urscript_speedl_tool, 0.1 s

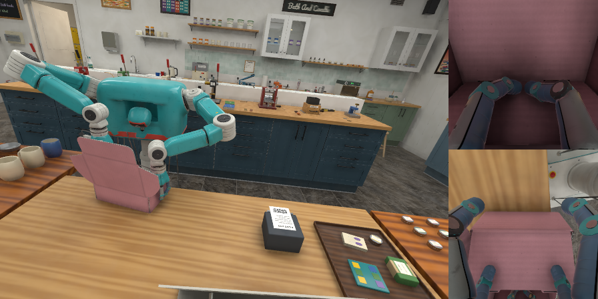R -474 451 764, 1 100 0, 85 0 52, 108, tips 0 -61 123, 61 0 124, 0 61 124, -61 0 124. L -224 558 699, 0 100 0, -50 0 86, 10, tips 0 12 122, 12 0 123, 0 -12 122, -12 0 122. Base. Camera 1387, 4 41 91, 100 -9 0

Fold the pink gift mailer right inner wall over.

speedl(in_tool([-0.039, 0.033, 0.034, 0.00, 0.00, 0.00]), a=5) # right
rq_move(35) # right
set_thumb([0.000, 0.000, 0.000]) # right
set_index([0.000, 0.000, 0.000]) # right
set_middle([0.000, 0.000, 0.000]) # right
set_ring([0.000, 0.000, 0.000]) # right
speedl(in_tool([0.000, 0.000, 0.000, 0.00, 0.00, 0.00]), a=5) # left
rq_move(254) # left
set_thumb([0.000, 0.000, 0.000]) # left
set_index([0.000, 0.000, 0.000]) # left
set_middle([0.000, 0.000, 0.000]) # left
set_ring([0.000, 0.000, 0.000]) # left
set_base([0.000, 0.000, 0.00])
